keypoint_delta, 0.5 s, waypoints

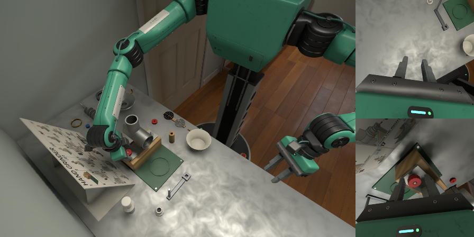R -201 761 433, 22 94 25, -34 -17 92, 47. L 310 601 271, -43 89 -17, -22 8 97, 33. Base. Camera 864, 1 77 63, 100 -2 0

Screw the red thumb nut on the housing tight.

R501500499488492539511507463 L500500500
